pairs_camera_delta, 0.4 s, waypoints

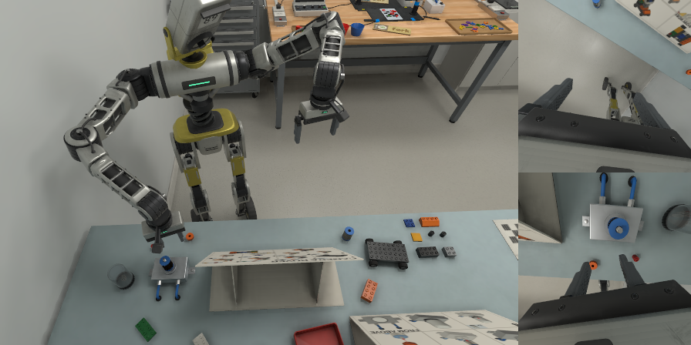R -279 217 912, 0 62 79, -94 27 -21, 52. L 174 -117 887, 1 63 77, -95 24 -18, 110. Base. Camera 958, -1 -63 -77

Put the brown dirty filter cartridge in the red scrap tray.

R: position x=-16 y=+26 z=-52 rotation rx=-1.1 ry=+1.8 rz=+1.7 | L: position x=+0 y=+0 z=+0 | base forward=+0 left=+0 turn_left=+0.0
